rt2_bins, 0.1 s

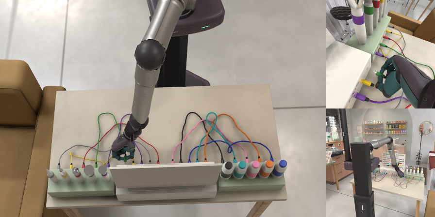R 504 -328 837, 41 13 -90, -21 -95 -23, 0, tips 18 35 105, 19 55 108, 7 45 62, -10 43 56, -22 42 51. Base. Camera 1149 -285 2581, -44 8 -90, 22 98 -1

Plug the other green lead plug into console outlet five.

0 128 128 128 128 128 128 253 128 128 128 128 128 128 128 128 128 128 128 128 128 128 128 128 128 128
